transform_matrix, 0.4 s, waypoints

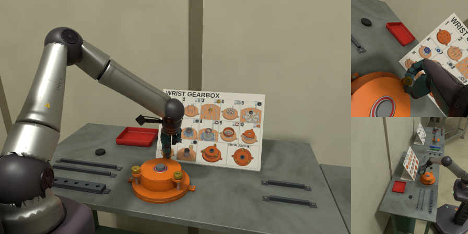R 561 -133 86, -1 0 -100, 93 37 0, 21, tips 14 28 124, 24 64 125, 6 64 125, -10 40 59, -21 40 53. Base. Camera -298 -445 586, 89 29 -36, 30 -95 -1
matrix: -0.372 0.928 -0.005 0.561 0.928 0.372 0.004 -0.133 0.006 -0.003 -1.000 0.086; gripper: 0.021; thumb: 0.014 0.028 0.124; index: 0.024 0.064 0.125; middle: 0.006 0.064 0.125; ring: -0.010 0.040 0.059; little: -0.021 0.040 0.053
base: 0.000 0.000 0.000

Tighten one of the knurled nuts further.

matrix: -0.402 0.916 -0.001 0.561 0.916 0.402 -0.005 -0.133 -0.004 -0.003 -1.000 0.088; gripper: 0.028; thumb: 0.015 0.026 0.124; index: 0.024 0.069 0.125; middle: 0.006 0.067 0.125; ring: -0.010 0.040 0.060
